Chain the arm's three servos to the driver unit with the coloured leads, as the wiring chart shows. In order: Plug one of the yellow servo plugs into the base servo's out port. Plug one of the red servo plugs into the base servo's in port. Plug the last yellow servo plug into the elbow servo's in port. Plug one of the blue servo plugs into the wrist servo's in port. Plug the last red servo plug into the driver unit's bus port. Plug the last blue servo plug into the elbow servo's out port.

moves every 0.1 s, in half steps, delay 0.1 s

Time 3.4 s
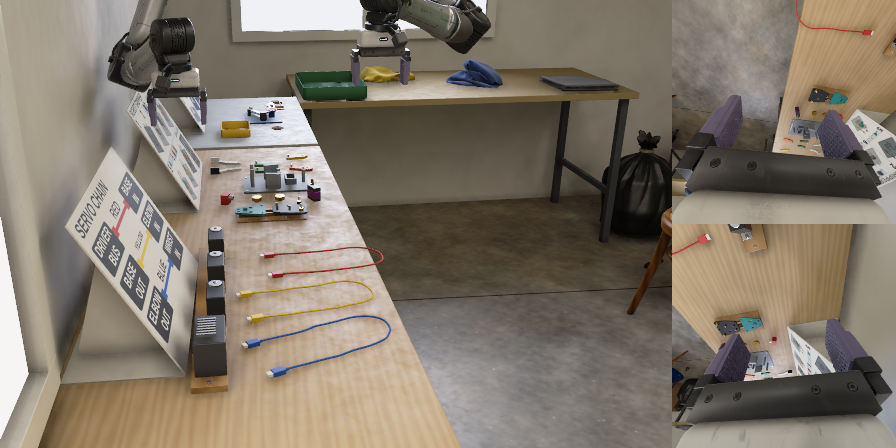C522 R415597640502600501401502486094e375578706 L524575649500600500401500487094e577553705

hold
B501500502
B502500506
B504500511
B506500517
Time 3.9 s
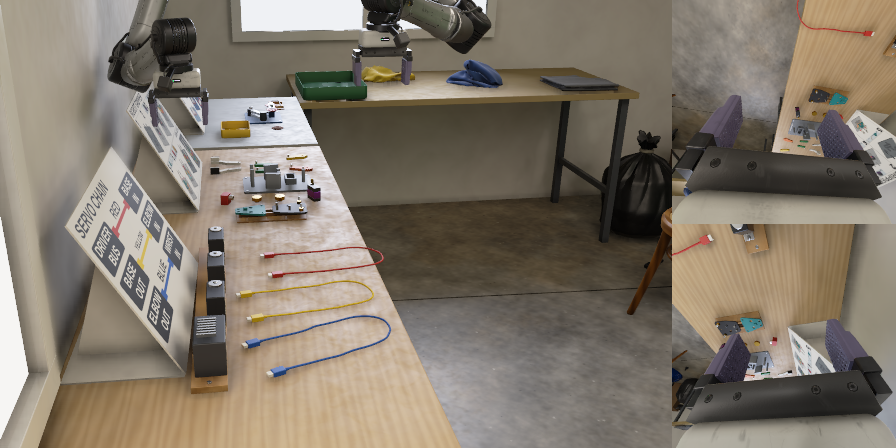C522 R415597639502600501401502485094e376578705 L525575649500600500401500486094e577553705

B508500523
B510500529
B512499535
B515499541
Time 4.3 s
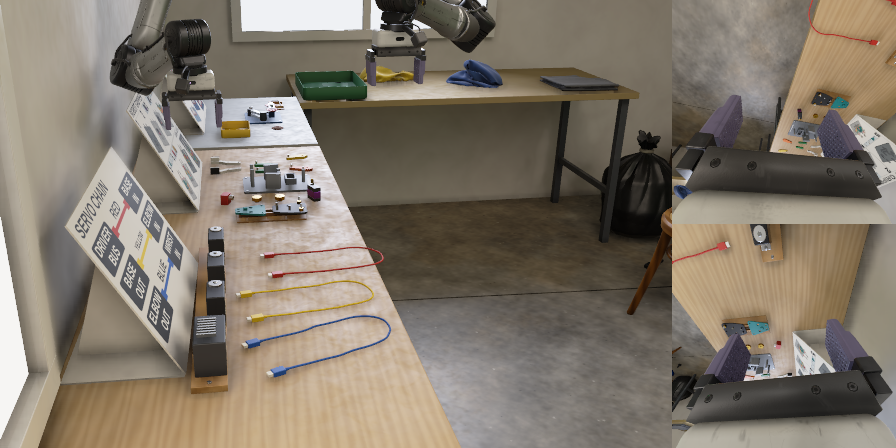C522 R425597632502600501403502478094e379578696 L534575650500600500402500478094e581553710

B518499545
B520497550
B523496555
B526495559
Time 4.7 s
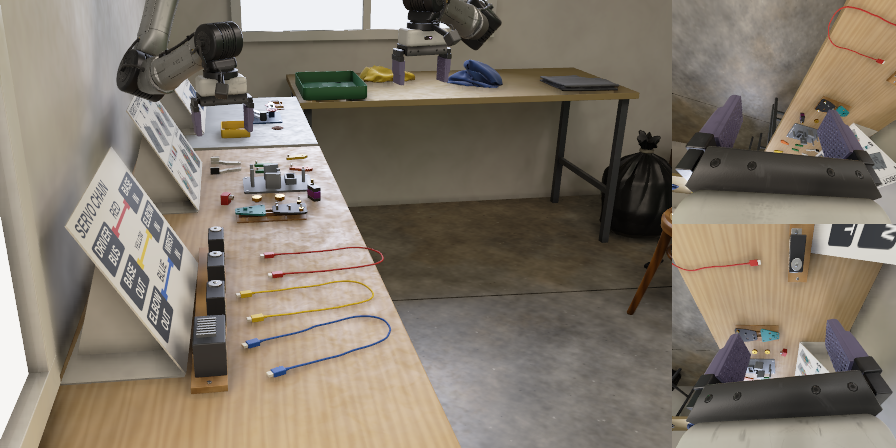C522 R443597620502600501407502464094e388578678 L548575653500600500406500465094e586553719

B528493563
B530491568
B533489571
B535486574
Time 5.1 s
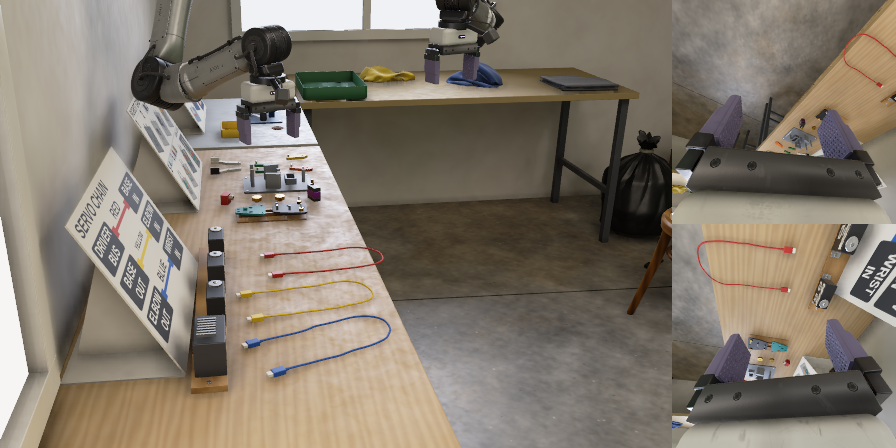C522 R469597606501600502415502447094e404578653 L566575659500600500415500447094e590553730

B536482577
B537479580
B538477582
B538473584
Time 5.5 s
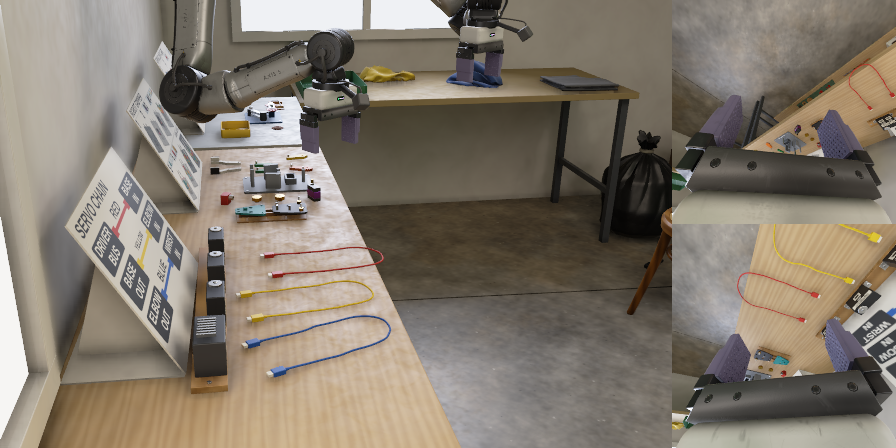C522 R500597593501600502430502428094e426578624 L582575667500600500430500429094e590553742

B537470585
B536467586
B534464586
B532462586
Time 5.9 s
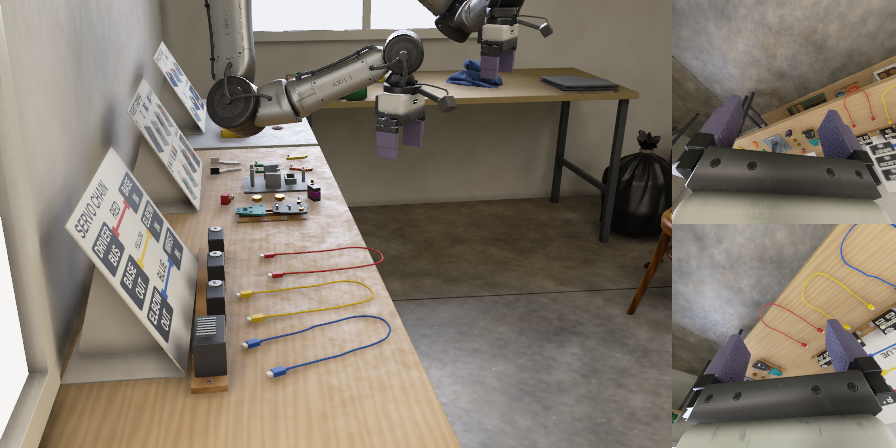C522 R533597584501600502451502413094e453578596 L593575677500600500450500413094e582553752

B529460586
B526458586
B523458585
B520458584
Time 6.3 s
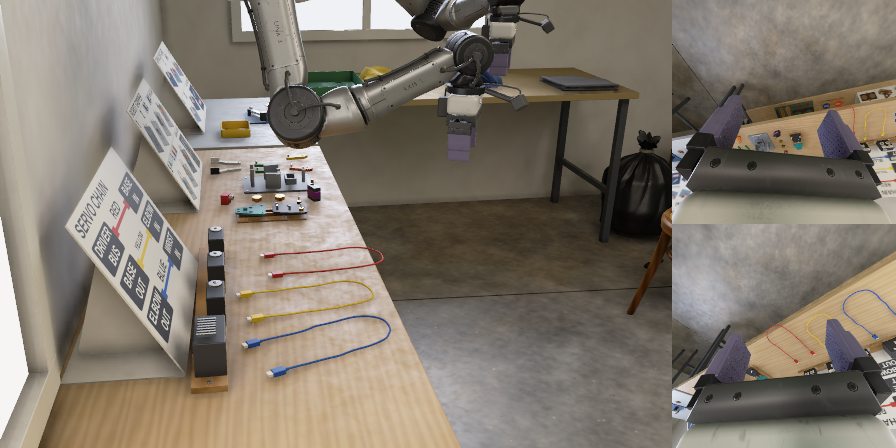C522 R561597583500600502475502403094e482578574 L595575687500600500474500403094e566553757

B516459581
B512460579
B510461577
B507463574
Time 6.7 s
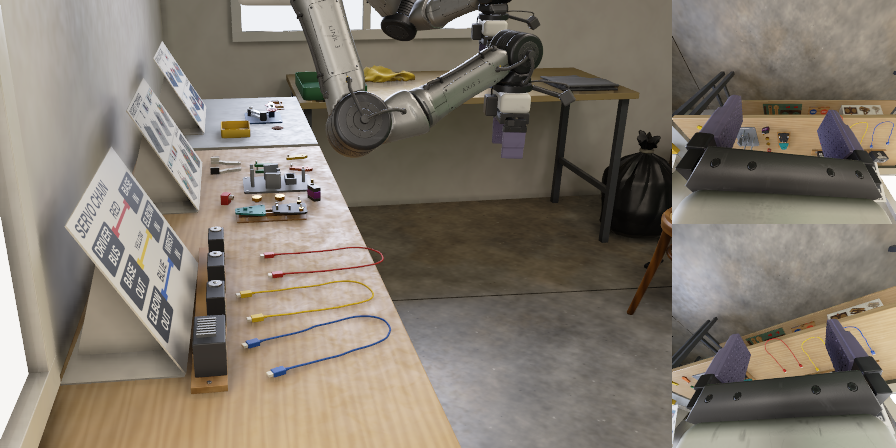C522 R582597588499600502499502400094e508578560 L590575698500600500498500400094e545553758

B504465570
B503468567
B501471563
B499474558
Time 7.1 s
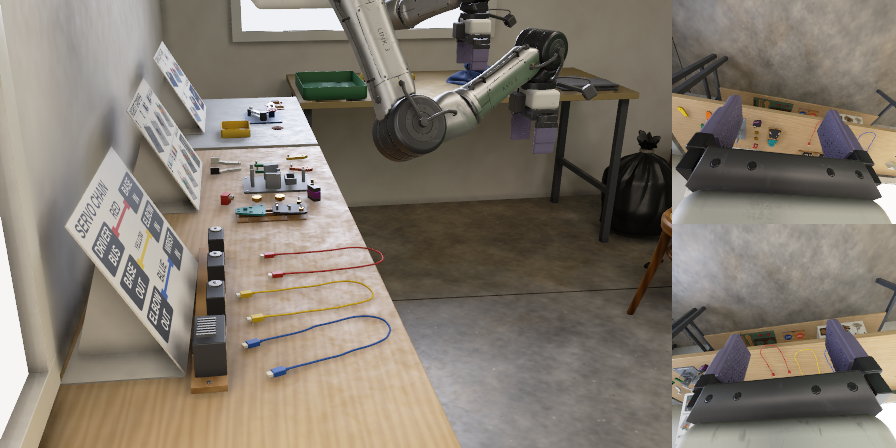C522 R595597597499600502520502402094e530578554 L580575706500600500519500402094e524553756

B498477554
B498480549
B497483544
B497486539
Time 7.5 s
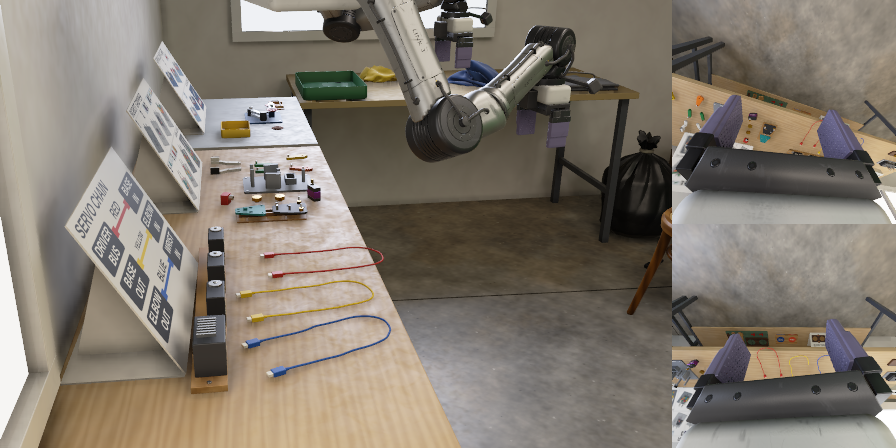C522 R602597606499600502535502406094e544578553 L569575711500600500534500406094e505553751

B498488534
B497490528
B497492522
B499494517
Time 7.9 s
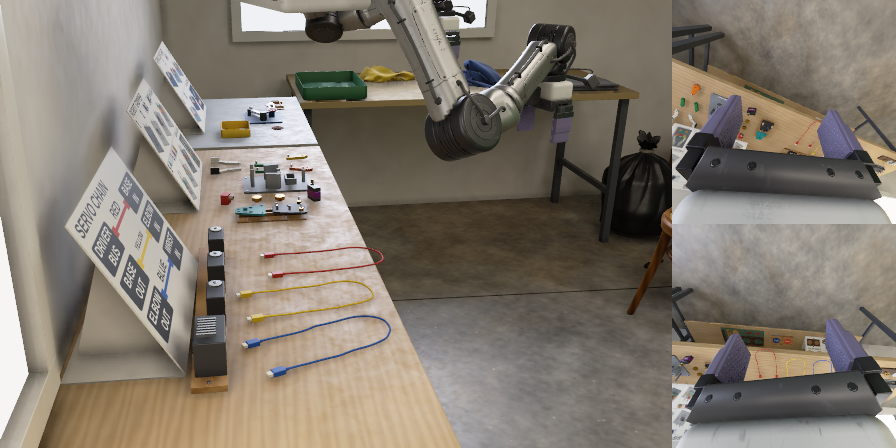C522 R604597613499600502544502410094e552578555 L562575715500600500543500410094e493553748

B499496511
B499499505
hold
hold
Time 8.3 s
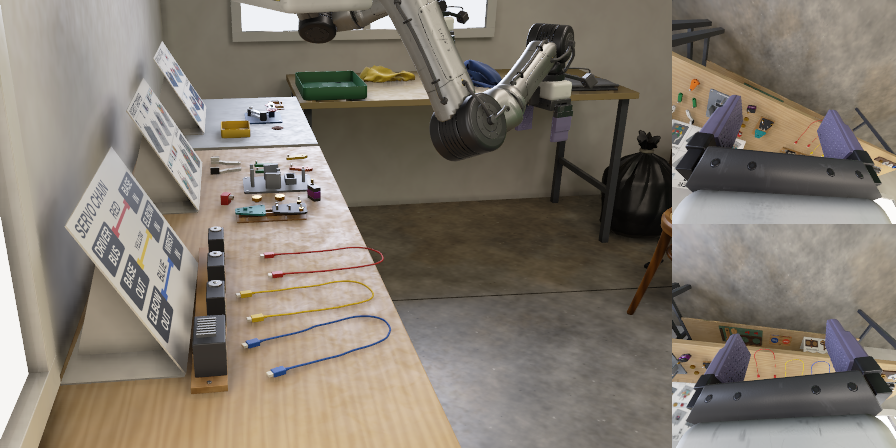C522 R604597615498600502546502411094e555578556 L559575715500600500545500411094e489553746

hold
hold
hold
hold
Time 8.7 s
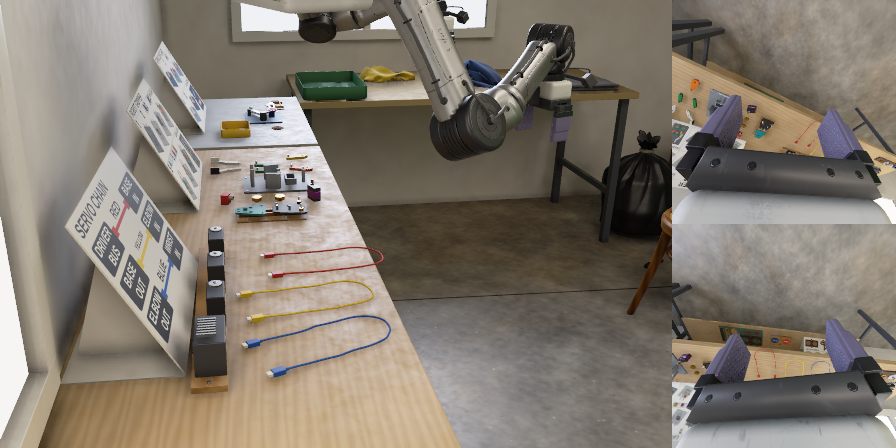C522 R604597615499600502546502411094e555578556 L559575716500600500545500411094e489553747

R484504491500500500460e497496479
R466510482500498500460e493492452
R439518467500488500460e492480417
R420524458500474500500e497462392
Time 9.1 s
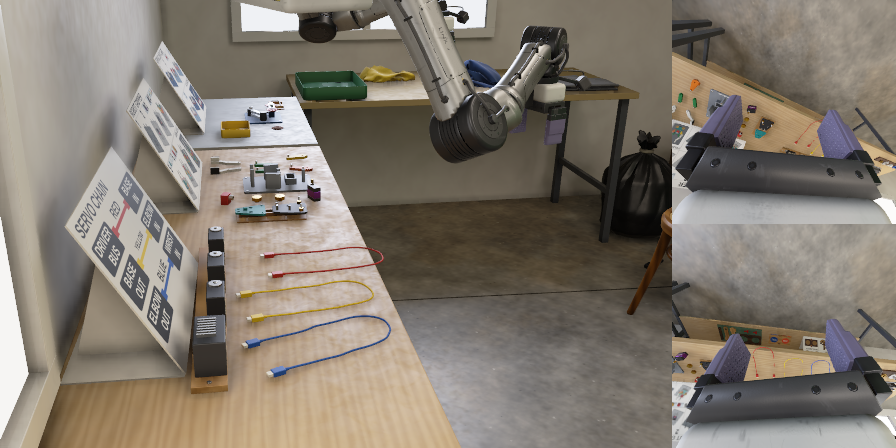C522 R600598613499600502547502412094e554577551 L559575716500600500545500411094e489553747

R410528452500460500460e502448383
R408528451502452501460e493450397
R410526452500446503460
R411526456500440503468
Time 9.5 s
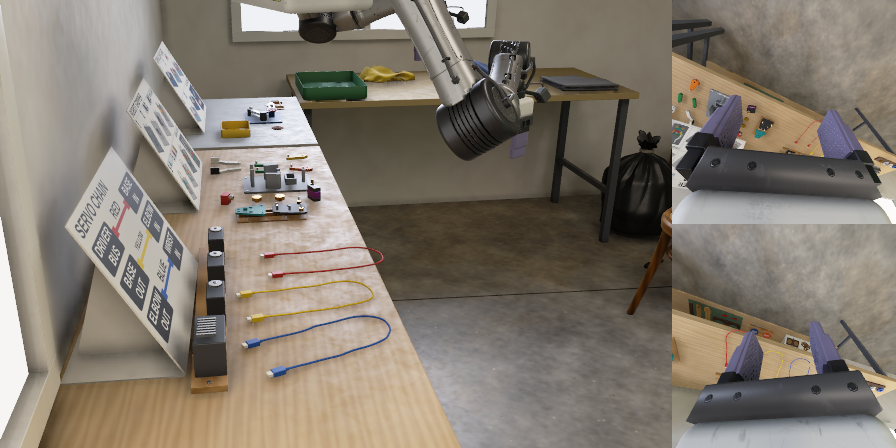C522 R580604603499600501572502430055e553568529 L559575715500600500545500411094e489553747

R414526459500438500500
R417524459500438500500
R417524459502436501500
R421522457500436503500e476466454
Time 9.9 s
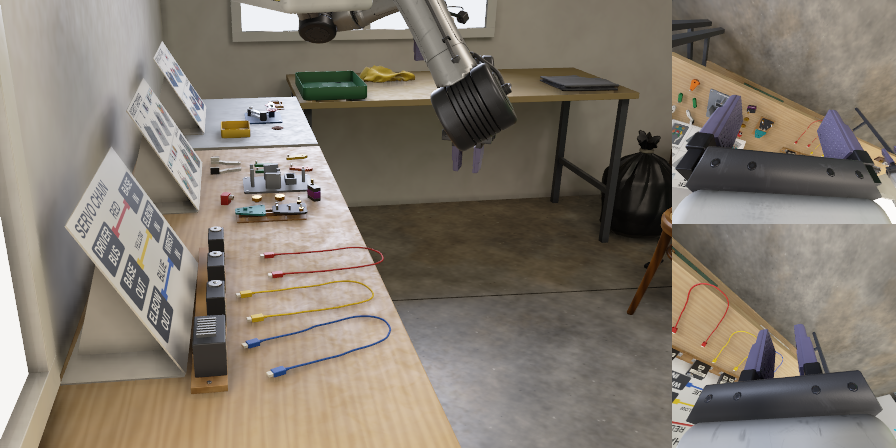C522 R564609595498600500593502464027e548560515 L559575716500600500545500411094e489553747

R421522457499436502500
R420524458500436500500
R421524460500434500500
R421524460500434500500
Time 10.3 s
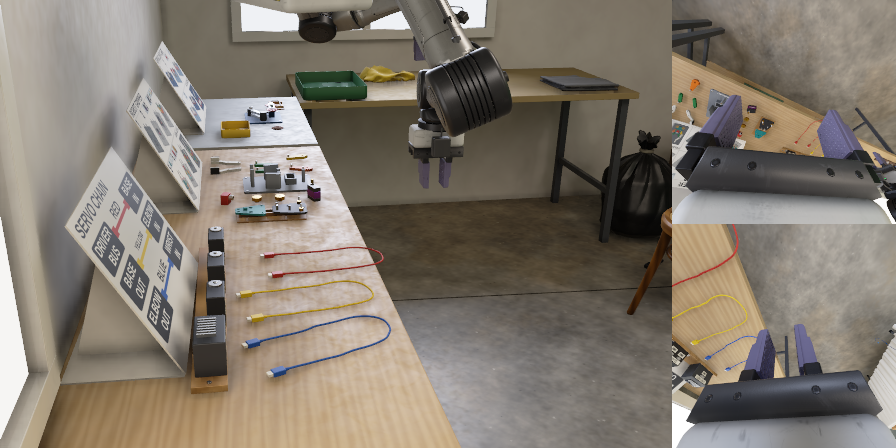C522 R544615585498600499598502518027e544552506 L559575716500600500545500411094e489553747

R420522461500436500500
R420522461500436500500
R421524460500436500500
R423526461500436500500
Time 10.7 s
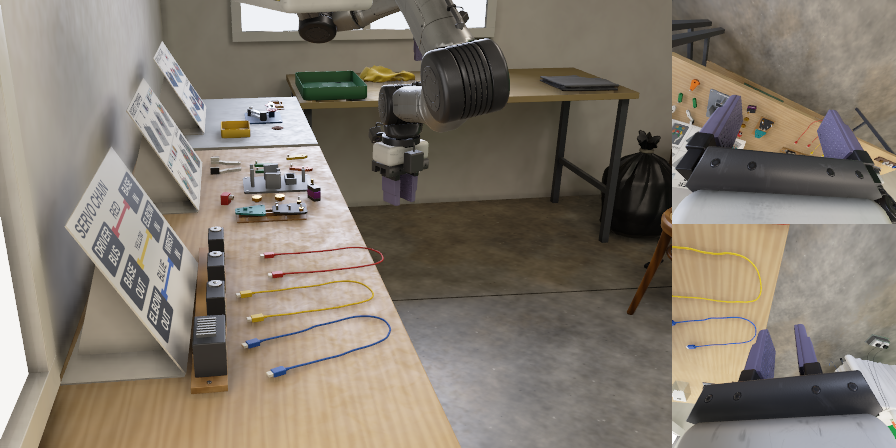C522 R527620577499600498578502562027e542548501 L559575716500600500545500411094e489553747

R421524460499436502500
R421524457499436502500
R421526457500436500500
R420528458500438500500
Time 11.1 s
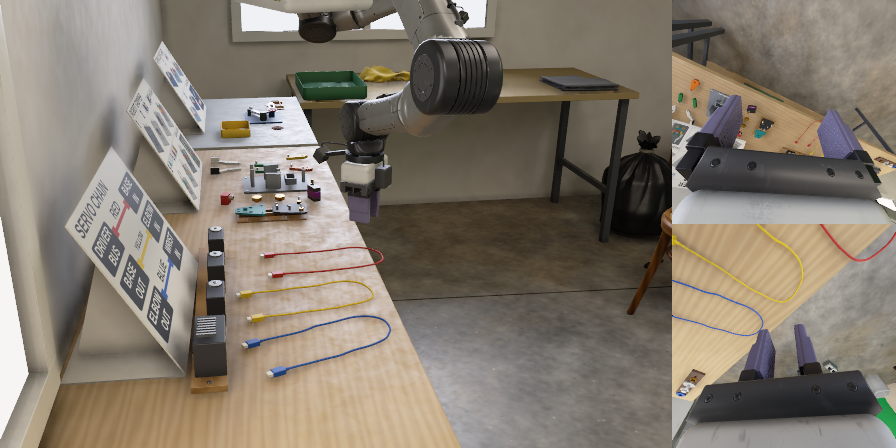C522 R510625568500600498540502592027e538546498 L559575716500600500545500411094e489553747

R419532460500440500500
R419538460500442500500
R418546457499444502500
R418552457499448502500
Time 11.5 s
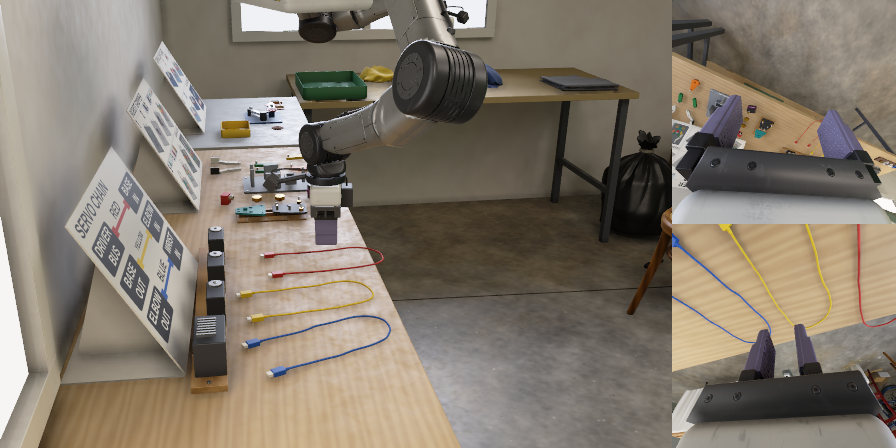C522 R494631560501600498501502600027e533548498 L559575716500600500545500411094e489553747

R420558458500460500500
R421560460500472500500
R430554465500486500500
R442546472
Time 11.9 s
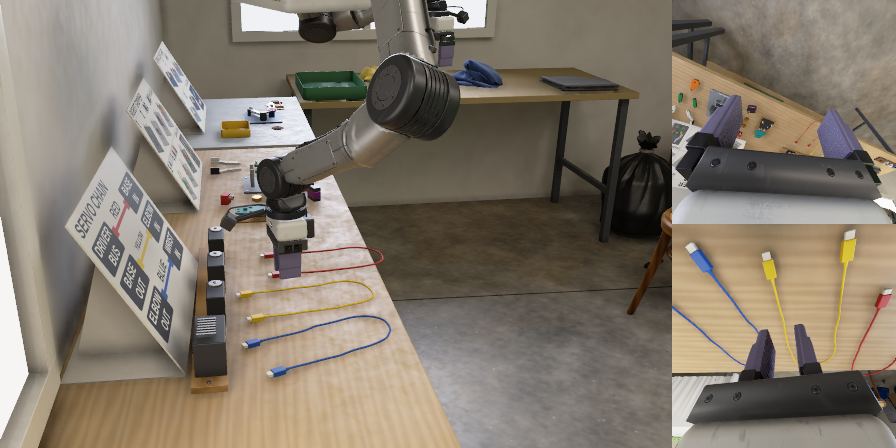C522 R475645550502600498469502595027e524553501 L559575716500600500545500411094e489553747

R457532479500500503500
R475520486
R490510494
hold
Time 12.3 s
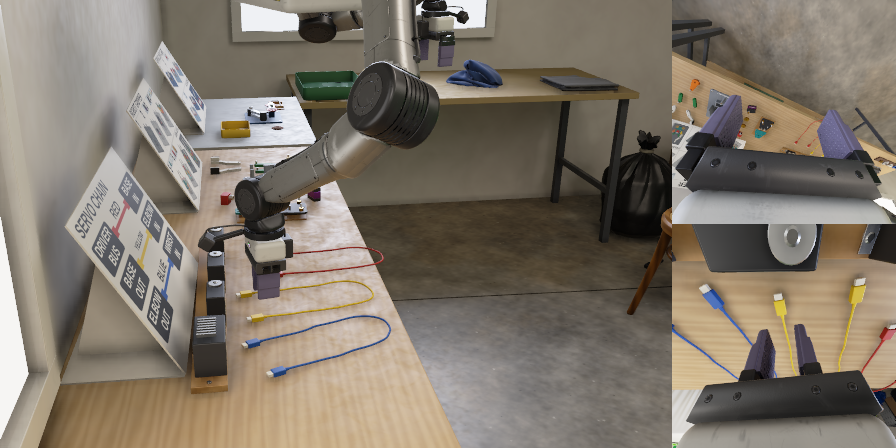C522 R467652546501600498468502595027e518557504 L559575716500600500545500411094e489553747

hold
hold
hold
R498514499
R495532496
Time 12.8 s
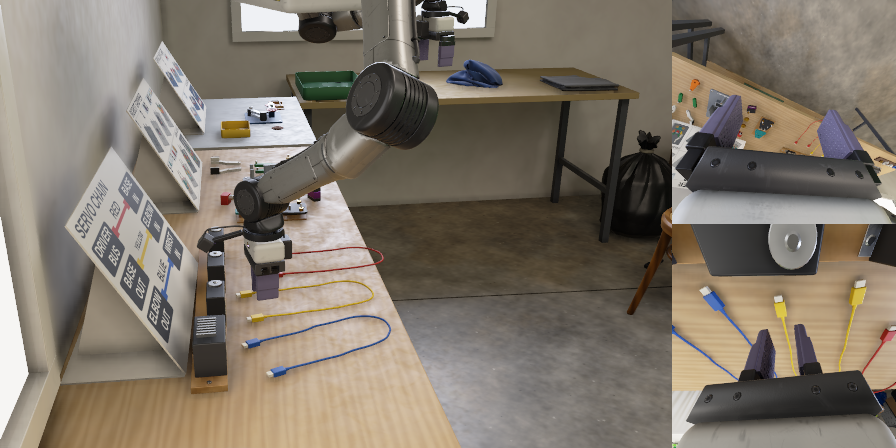C522 R467652546501600498468502595027e518557504 L559575716500600500545500411094e489553747

R497542497
R498544499498502499500
R500536500
R500524500500500500493
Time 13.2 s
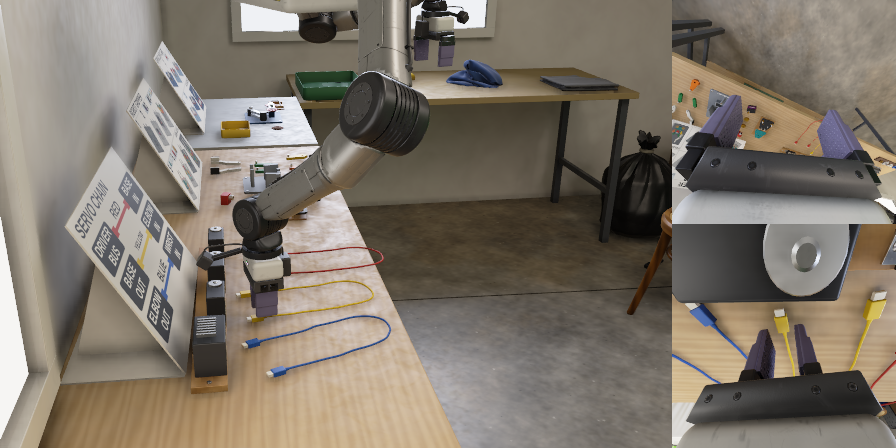C522 R466661546501600498469503595027e515561507 L559575716500600500545500411094e489553747

R501514498
R501508498
hold
hold
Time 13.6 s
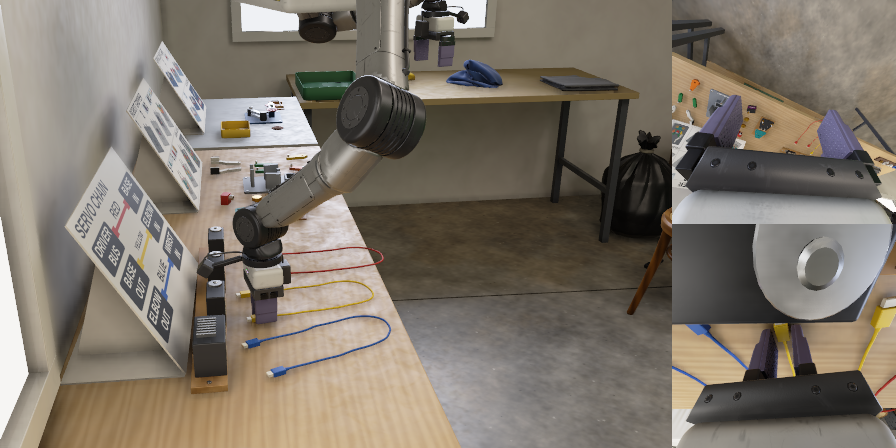C522 R466664546501600498469502595020e514562509 L559575716500600500545500411094e489553747

R500500500500500500486
hold
hold
hold
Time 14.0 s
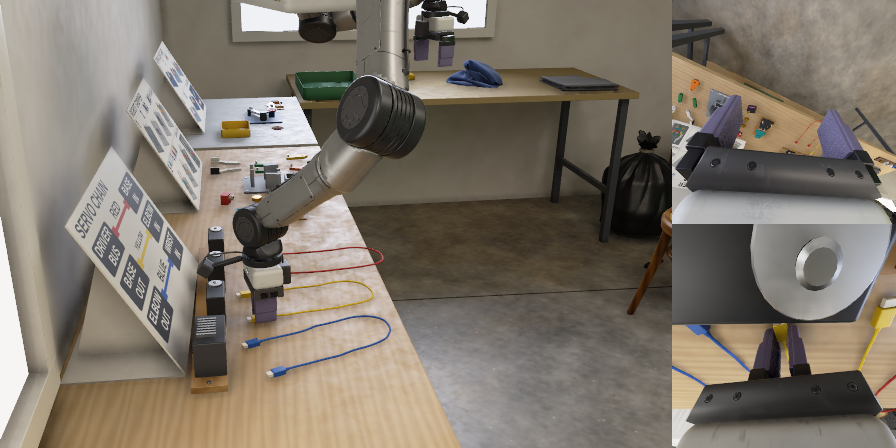C522 R466664546501600498469502595013e514562509 L559575716500600500545500411094e489553747

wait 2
R499484502500504500500
R497468503500508500500
R490462502500518500500
R482466503500524500500
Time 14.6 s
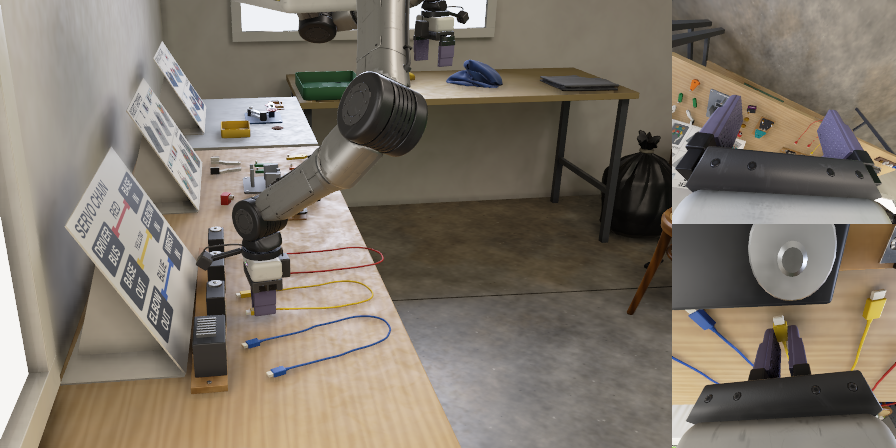C522 R466659546501600498473502596013e514561507 L559575716500600500545500411094e489553747

R476478503500520500500
R480492504500512500500
R489500504
hold
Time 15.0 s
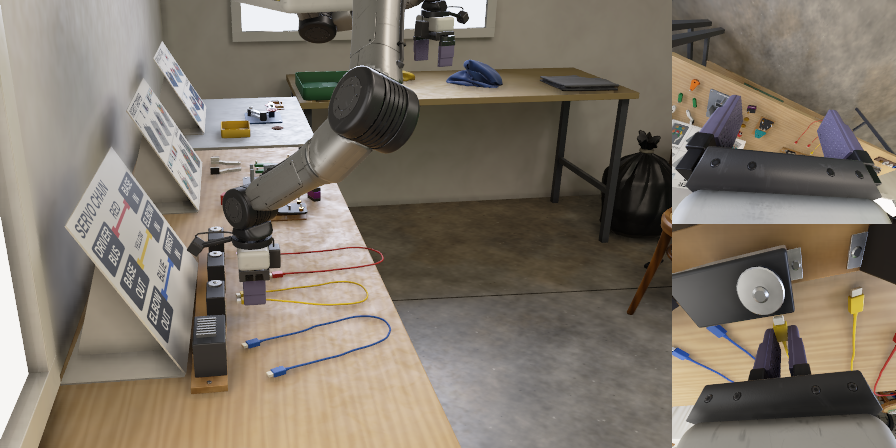C522 R462656547501600498486502599013e511559505 L559575716500600500545500411094e489553747

hold
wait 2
R493500499
R484500497
R480498496
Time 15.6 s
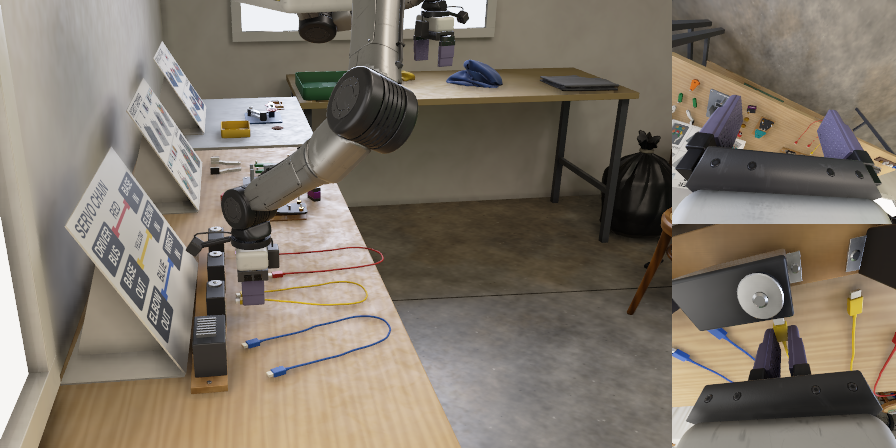C522 R461656547501600498486502599013e511559506 L559575716500600500545500411094e489553747

R483498496
R487500497
R488500498
R488498498
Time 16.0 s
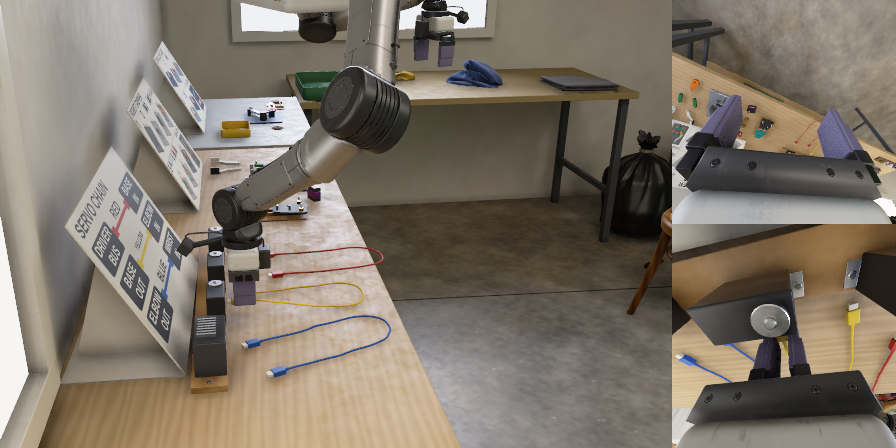C522 R457656546501600498486502599013e508559506 L559575716500600500545500411094e489553747

R486498498
R483496496
R480496496
R479498497
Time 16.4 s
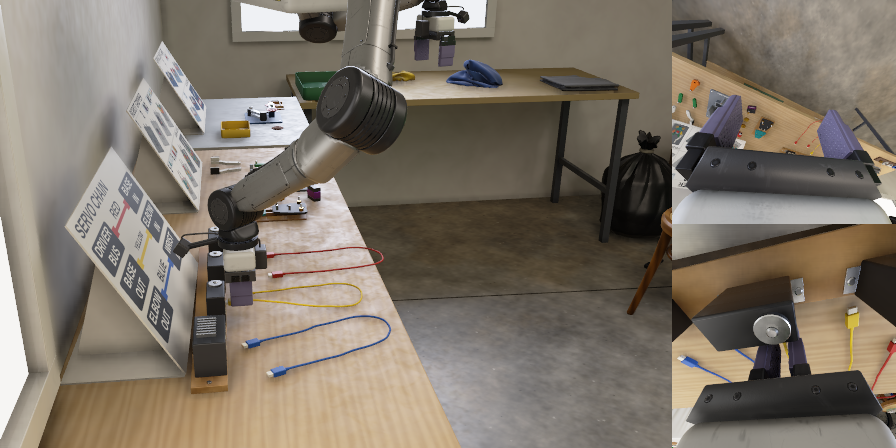C522 R456656546502600498486502599013e507559506 L559575716500600500545500411094e489553747

R481498497
R484498497
hold
hold
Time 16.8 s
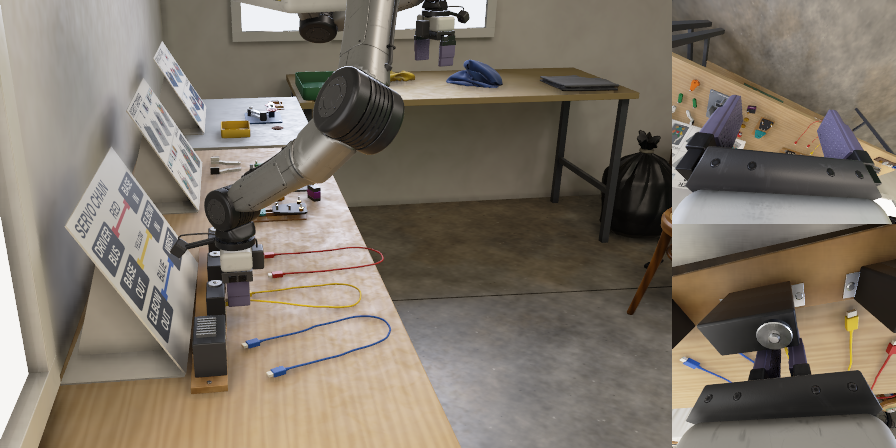C522 R455656546502600498486502599013e506559506 L560575716500600500545500411094e489553747

R491498498
R496498499500500503514
R497498500500500503508
hold
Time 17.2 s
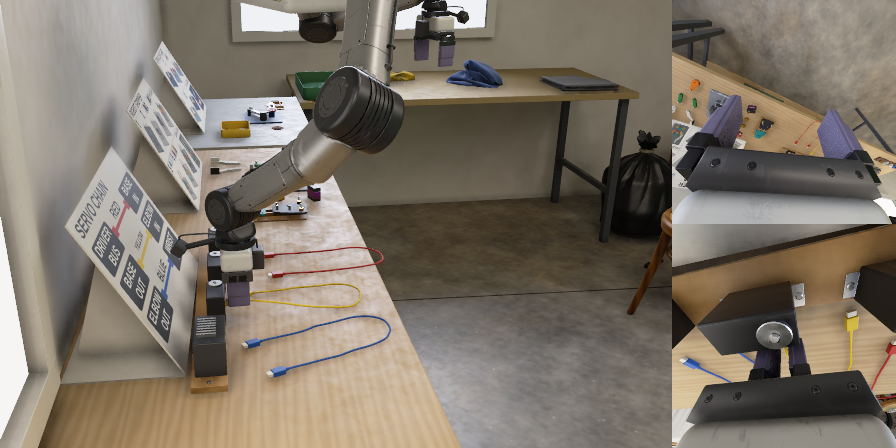C522 R455656546502600498486502599013e506559506 L559575716500600500545500411094e489553747

hold
hold
R503500500
R503498500e507504501
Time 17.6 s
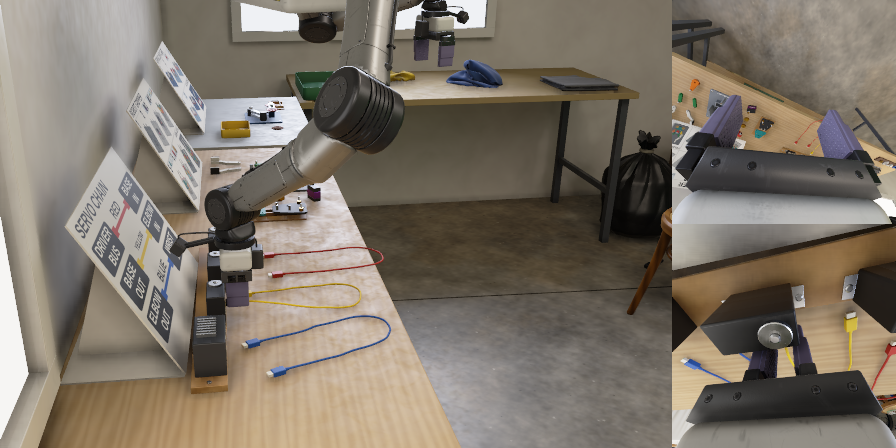C522 R455655546501600498486502599021e506559506 L559575716500600500545500411094e489553746

R506488500
R513476506500500500506
R522468527500498500500
R531468553
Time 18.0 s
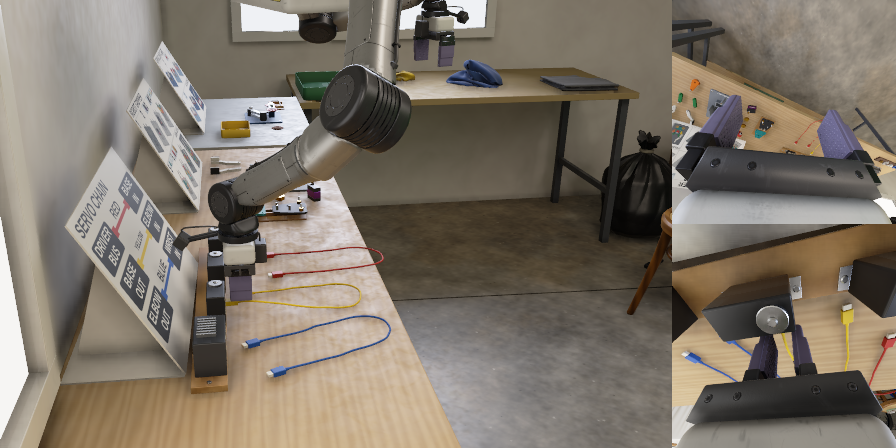C522 R456652547500600498485502599021e508558505 L559575716500600500545500411094e489553747

R532480577500496500500
R530494588500494500500
R528500597500494500500
R528502600
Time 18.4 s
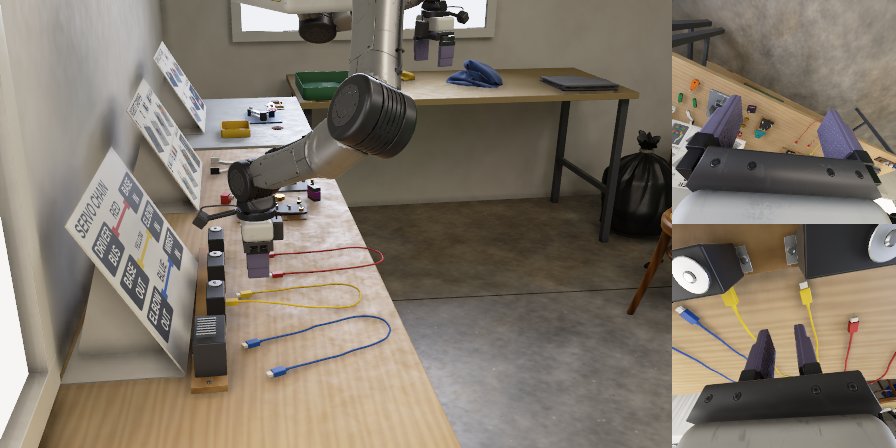C522 R463648563501600498482502598027e511562508 L559575716500600500545500411094e489553747

R528506597500496500500
R527510589500494500500
R523512575
R519512561
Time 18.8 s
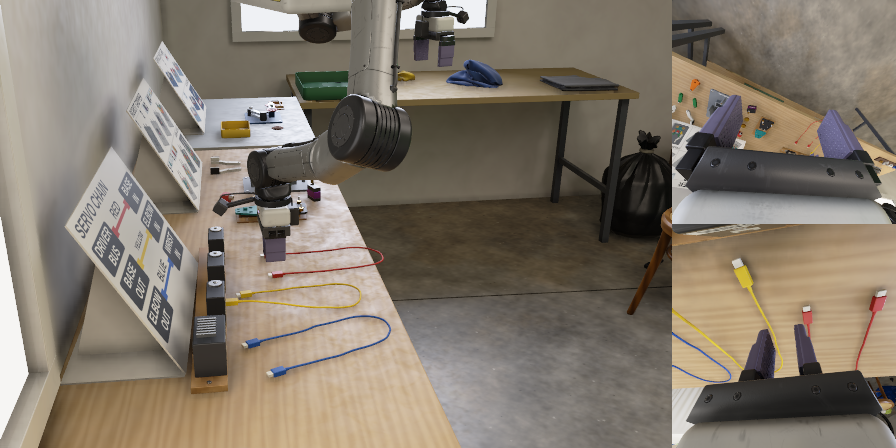C522 R469650583501600498479502598027e511570519 L559575716500600500545500411094e489553747

R515510541
R509506523
R505502510
hold
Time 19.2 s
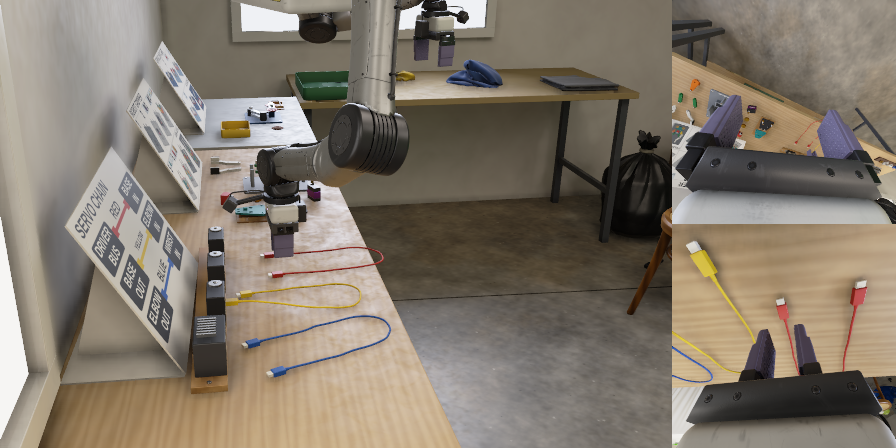C522 R472651591501600498479502598027e511575525 L559575716500600500545500411094e489553747

hold
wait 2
R500516500500498500500
R500534503500496500500
R502544501500496500500
